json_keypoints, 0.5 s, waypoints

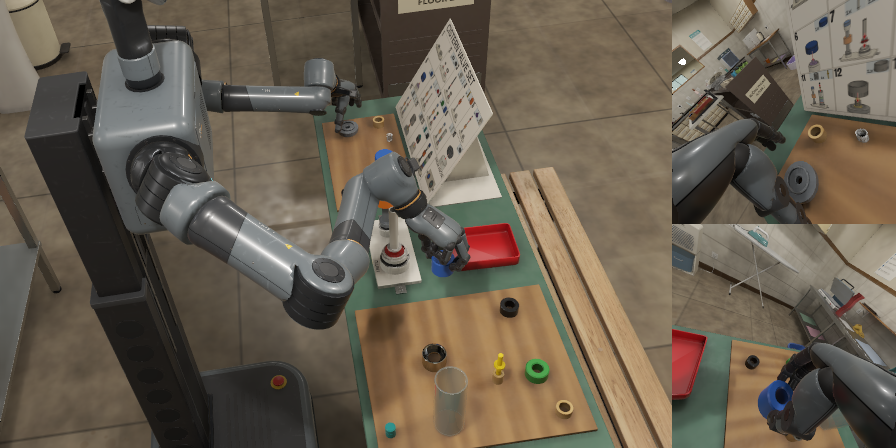R 552 -159 169, 1 0 -100, 79 -61 1, 38, tips 17 19 123, 26 74 125, 6 72 124, -13 42 57. L 448 501 58, 0 0 -100, -52 -86 0, 96, tips 17 13 122, 29 -106 123, 6 -107 124, -13 -41 67. Base. Camera 283 -1166 1310, 4 71 -70, 99 -14 -8
{"right": {"points": [551.7, -158.4, 289.3, 529.6, -141.2, 169.1, 575.3, -176.6, 169.5], "thumb": [16.6, 18.9, 123.3], "index": [26.0, 74.1, 125.0], "middle": [5.6, 72.5, 124.4], "ring": [-13.5, 42.0, 56.9]}, "left": {"points": [448.5, 500.4, 177.5, 418.4, 450.9, 57.5, 478.3, 550.2, 57.5], "thumb": [16.6, 12.8, 121.9], "index": [29.1, -105.9, 123.4], "middle": [5.6, -107.3, 124.4], "ring": [-13.1, -40.5, 66.5]}, "base": [0.0, 0.0, 0.000]}

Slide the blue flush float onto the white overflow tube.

{"right": {"points": [480.0, -11.6, 353.9, 459.8, -4.4, 233.9, 500.2, -20.2, 234.0], "thumb": [17.7, 34.8, 120.2], "index": [25.0, 65.4, 123.6], "middle": [5.6, 64.8, 122.4], "ring": [-13.3, 41.4, 57.2]}, "left": {"points": [448.6, 500.5, 177.5, 418.5, 450.9, 57.5, 478.5, 550.3, 57.6], "thumb": [16.6, 13.1, 122.1], "index": [28.9, -106.1, 123.3], "middle": [5.6, -107.5, 124.4], "ring": [-13.2, -40.5, 66.6]}}
